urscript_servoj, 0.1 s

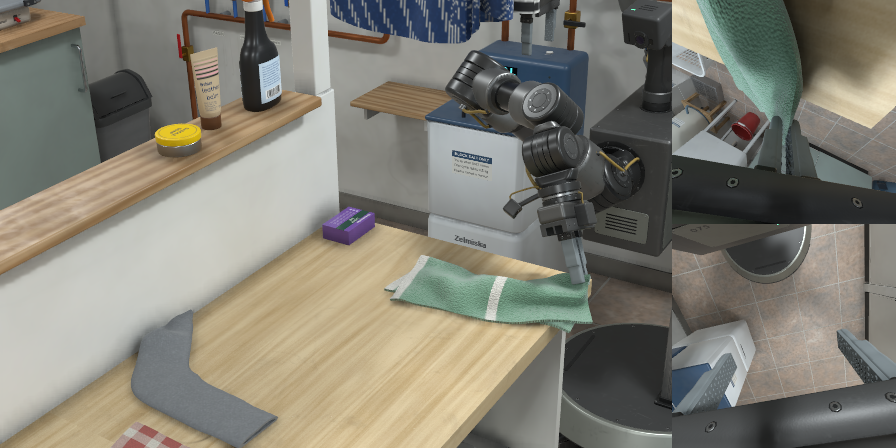R joints 159 -6 -121 67 66 106 -57, 312 51 207, 0 0 -100, 0 100 0, 110. L joints 143 33 43 103 52 30 -86, -77 730 47, -43 32 -85, -5 -94 -33, 6. Torso joints 369. Camera -604 2133 879, 52 -73 -44, -82 -57 -4
servoj([2.7764, -0.1020, -2.1186, 1.1734, 1.1519, 1.8546, -1.0006]) # right
rq_move(0) # right
servoj([2.4944, 0.5771, 0.7523, 1.8035, 0.9058, 0.5185, -1.5024]) # left
rq_move(241) # left
set_torso([0.369])

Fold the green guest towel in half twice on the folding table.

servoj([2.7764, -0.1016, -2.1191, 1.1736, 1.1528, 1.8540, -1.0003]) # right
servoj([2.4654, 0.5542, 0.7372, 1.8806, 0.9079, 0.5881, -1.4448]) # left
rq_move(243) # left
